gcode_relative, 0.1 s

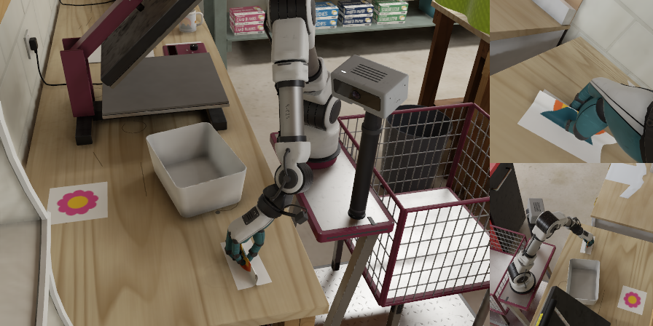R 586 340 18, 1 0 -100, 100 9 1, 0, tips 16 42 122, 21 57 124, 4 58 124, -12 56 122. Camera 786 1201 925, -18 -80 -58, -98 21 1

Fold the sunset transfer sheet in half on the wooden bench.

G91 G1 X0.0 Y0.0 Z4.0 A0.0 B0.0 C0.0 S0.2
